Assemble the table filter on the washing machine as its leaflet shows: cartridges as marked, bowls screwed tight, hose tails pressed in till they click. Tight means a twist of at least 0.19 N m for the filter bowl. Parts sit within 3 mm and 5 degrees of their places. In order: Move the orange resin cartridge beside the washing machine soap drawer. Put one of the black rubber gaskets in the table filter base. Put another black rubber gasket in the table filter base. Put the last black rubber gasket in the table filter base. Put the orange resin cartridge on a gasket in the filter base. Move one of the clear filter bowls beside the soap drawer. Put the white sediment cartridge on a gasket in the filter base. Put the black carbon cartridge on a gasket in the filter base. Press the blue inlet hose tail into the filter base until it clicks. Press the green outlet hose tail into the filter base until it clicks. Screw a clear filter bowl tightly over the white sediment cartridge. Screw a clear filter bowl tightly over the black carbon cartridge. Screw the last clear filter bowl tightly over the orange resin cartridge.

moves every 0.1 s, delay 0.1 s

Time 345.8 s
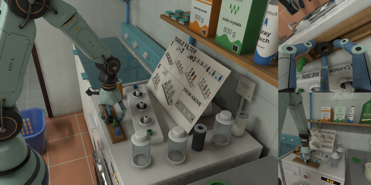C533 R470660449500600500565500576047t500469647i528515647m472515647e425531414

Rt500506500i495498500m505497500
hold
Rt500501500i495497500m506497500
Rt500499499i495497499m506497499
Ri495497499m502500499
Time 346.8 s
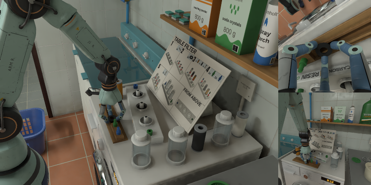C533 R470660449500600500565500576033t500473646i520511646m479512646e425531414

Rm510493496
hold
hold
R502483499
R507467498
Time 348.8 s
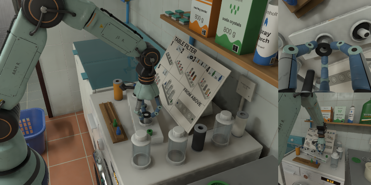C533 R506646437500600500563500577034t500473646i519512646m478513647e437536411

R500511502
R500511501
R500507500
hold
hold
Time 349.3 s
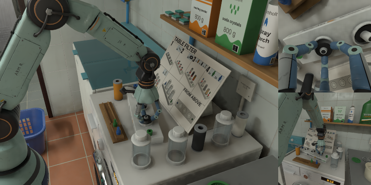C533 R506651438500600500563500577034t500473646i519512646m478513647e439538413

Rt500506498i494498498m508494497
Rt500502499i498499499m503498499
Rt500499500i501500500m499500500
Rt500497500i503501500m497501500
Rt500495500i504503500m496502500
Rt500492500i509505500m493504500
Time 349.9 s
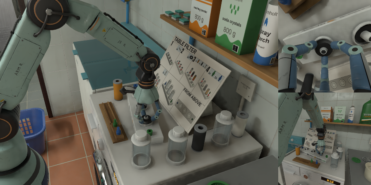C533 R506650438500600500563500577037t500471647i521512646m477514647e439538413

Rt500496500i507504500m495503500
hold
R500497500
R499484502
R496471506
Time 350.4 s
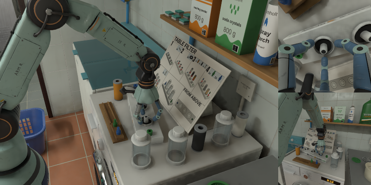C533 R506649438500600500563500577052t500466647i529517646m471517647e437537412

R488469519
R481474533
R477482541
R475489543
R474493545
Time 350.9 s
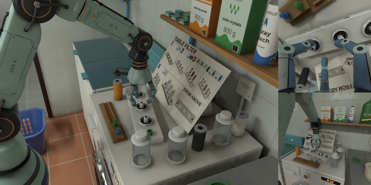C533 R498636451501600500563500577052t500466647i529517646m471517647e430533413

R474496545
R473498546
R474498545t500496500i504502500m496502500
R474498545
R475499543t500497500
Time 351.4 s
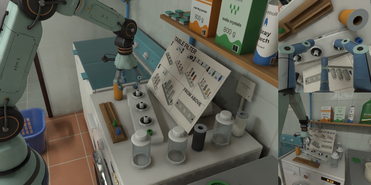C533 R484633476501600499563500577054t500465647i530517646m470517647e427534421

R478500537
R483501529
R491501516
hold
R500500500
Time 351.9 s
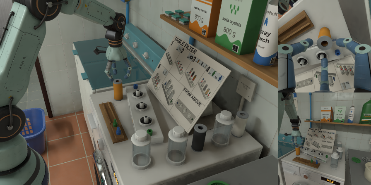C533 R474633494501600500563500577060t500462647i533519646m467519647e427537429

hold
R500502500
R500510499
R500519499
R500523499
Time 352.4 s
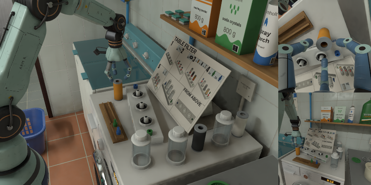C533 R473635494500600500563500577060t500462647i533519646m467519647e427537429

R499521499
R499512499
hold
hold
Rt500505500i496498500m505497499
hold
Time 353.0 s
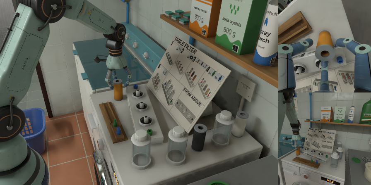C533 R473643493500600500563500577060t500462647i533519646m467519647e429539431

Rt500505500i496498500m505498500
Rt500505500i496498500m504498500
Rt500505500i496498500m504498500
Rt500505500i496498500m504498500
Rt500505500i496498500m504498500
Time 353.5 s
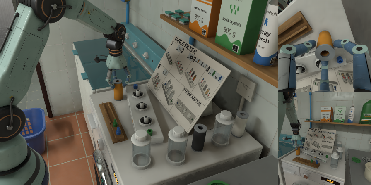C533 R473643493500600500563500577046t500470647i527516646m473515646e429539431

Rt500505500i496498500m504498500
Rt500501500i500499500m500499500
Rt500506498i493495497m508495497
Rt500512495i485490493m515491493
Rt500517493i479488490m521488490
hold
R500498500t500516493m519489491
R502486498i481488491
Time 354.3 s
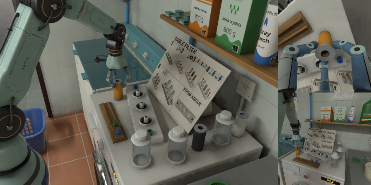C533 R473643493500600500563500577037t500474646i524514646m478513646e429539431

R504473494
R510469482
R517471471
R521477463
R523483460
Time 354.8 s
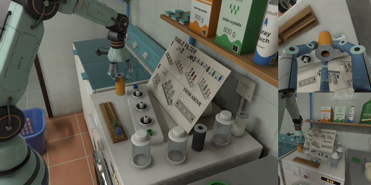C533 R478631486501600501563499577037t500475646i524514646m478513646e426534424

R524488460
R525492460
R525494458
R525495458
R525496458
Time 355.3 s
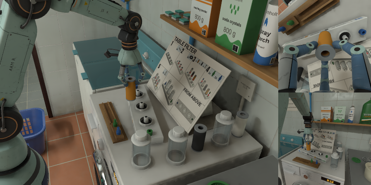C533 R491625463500600501563499577037t500475646i524514646m478513646e425531414

R524497459
R521499463
R518500468
R514503475
R511506482
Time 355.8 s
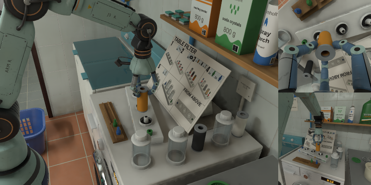C533 R503624442500600501563499578037t500475646i524514646m478513646e428531409

R506505491
hold
hold
hold
hold
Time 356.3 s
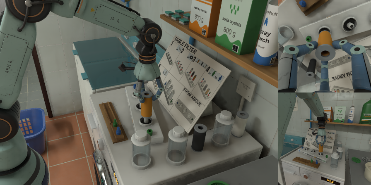C533 R506625437500600500563500577037t500475646i524514646m478513646e429532409

R500508500
R499516499
R499518499
R499516499
R500510499
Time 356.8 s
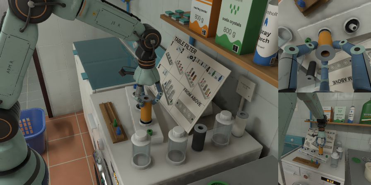C533 R506632437500600500563500577037t500475646i524514646m478513646e431533409

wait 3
R500500500t500508497i490493496m510495496
Rt500499500i499500500m501500500
Rt500498500i502501500m498501500
Rt500496500i503502500m497502500
Rt500490500i509505500m491505500
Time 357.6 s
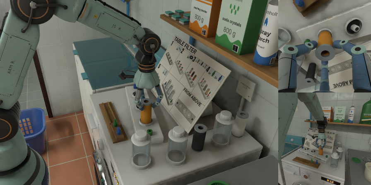C533 R506633437500600500563500577041t500472646i526515646m476514646e432533410

Rt500490500i509505500m491505500
Ri505502500m494503500
hold
R500492500500501500500
R501476500501503499500
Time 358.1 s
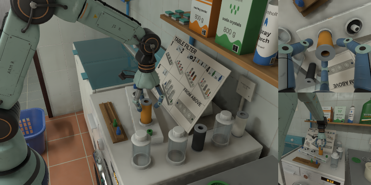C533 R505633436500600500563500577060t500462646i533519646m468519646e432533410

R511470494502510497500
R527476484505521495500
R540487477508528494500t500494500i505503500m494503500
R545496475509529493500
R545500475510529493500t500492500i507504500m493504500
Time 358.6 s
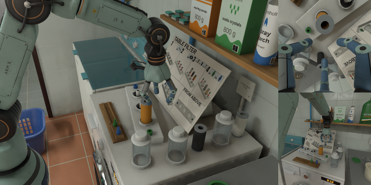C533 R519622429509599508585488551065t500459646i535520646m465520646e431532406

R545503475511530494500m495503500
R546504476512530495500t500491500i508505500m491505500
R546505478513528495500i507504500
R548505480514527495500m495503500
R549505482514526496500t500498500
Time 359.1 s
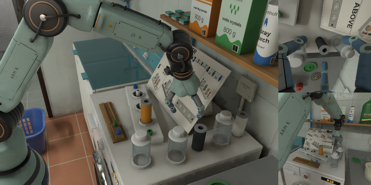C533 R544623417526595520597475495088t500448646i545526646m455526646e443539402

R549505489513523497500
R547504498511518498500
R540506505508513498500
R529509508505508499500
R517508508
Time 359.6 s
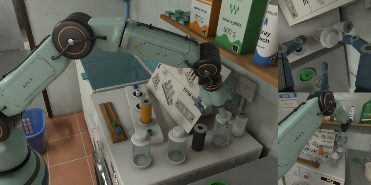C533 R569626414537589527587477457091t500447646i546527646m454526646e459552398

R507504504
R501501501
R500501500500500499500
hold
hold
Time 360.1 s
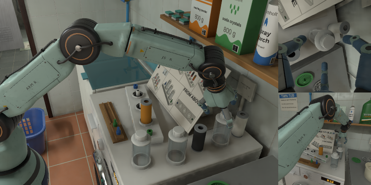C533 R572628415538588527586476456091t500447646i546527646m454526646e463556398

R503509503
R506518505
R508522505
R507519505
R504512503
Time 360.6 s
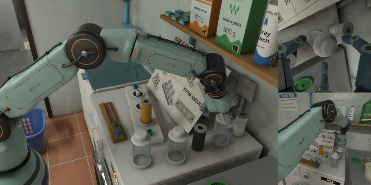C533 R575635417538588527587477456091t500447646i546527646m454526646e465560399

hold
hold
Rt500505500i495497500m505498500
hold
Rt500505500m505497500
Rt500505500i496498500m504497500
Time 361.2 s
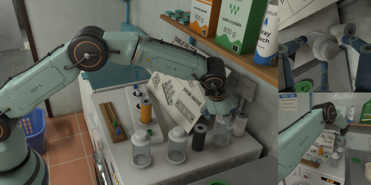C533 R575637418538588527586476456084t500450646i543525646m457525646e467562399

Rt500505500i496498500m504497500
Rt500505500i496498500m504498500
Rt500505500i496498500m504498500
Rt500505500i496498500m504498500
Rt500505500i496498500m504498500
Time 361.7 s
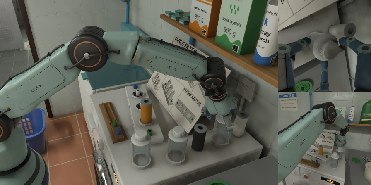C533 R575637418538588527586476456071t500457647i538522646m462522646e467562399

Rt500505500i496497500m504498500
Rt500505500i496497500m504498500
Rt500505500i496497500m504497500
Rt500499500i496498500m504497500
Rt500501500i499500500m501499500
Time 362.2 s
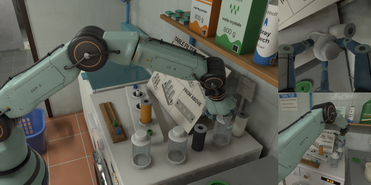C533 R575637418538588527586476456058t500464647i533519647m468519647e467562399

Rt500507498i492496498m508496498
Rt500514496i485491495m515491495
Rt500517494i480488492m520488492
Rt500516495i481489493
hold
hold
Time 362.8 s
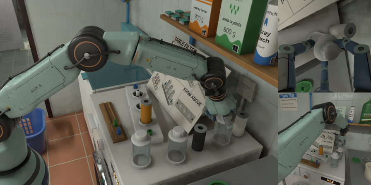C533 R575637417538588527586476456053t500466646i530517646m469517646e467562399

R495484500500499498500
R489468499500497495500
R479458497499493491500
R471456496498491489500
R467455495497490487500
